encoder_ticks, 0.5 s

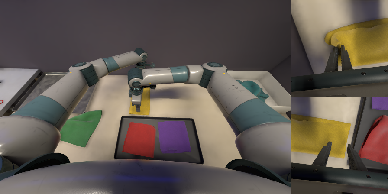R joints 72 10 -92 109 -109 91 10, 460 57 64, 0 0 -100, -100 1 0, 51. L joints 70 12 -83 64 73 -85 -39, 697 50 15, -3 0 -100, -100 2 3, 10. Torso joints 747. Base. Camera 128 3 660, 56 2 -83, 3 -100 0
2869,2161,1001,3285,813,3082,2158,51,2846,2183,1105,2780,2873,1081,1608,10,747,0,0,2048

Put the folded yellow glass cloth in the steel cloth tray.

2859,2160,986,3287,782,3074,2166,55,2848,2185,1107,2784,2877,1075,1609,5,747,0,0,2048
